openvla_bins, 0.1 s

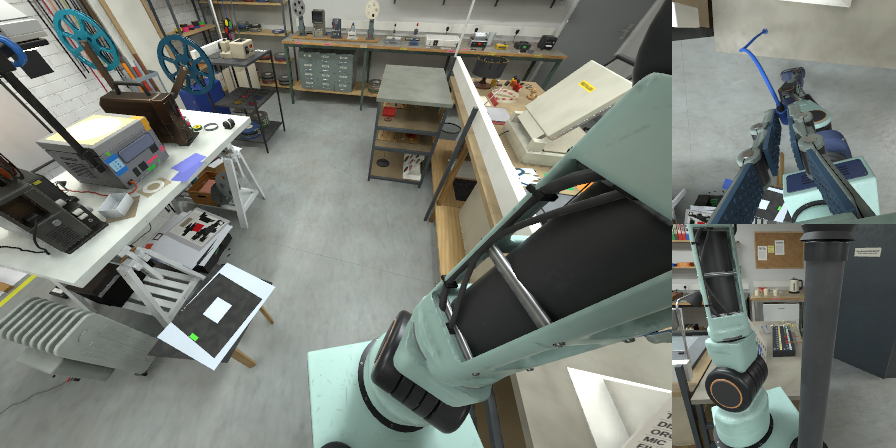R 486 154 336, -7 65 75, 13 76 -64, 10. Base. Camera 1588, 0 -65 -76

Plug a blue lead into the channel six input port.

128 126 125 128 128 128 0 128 128 128
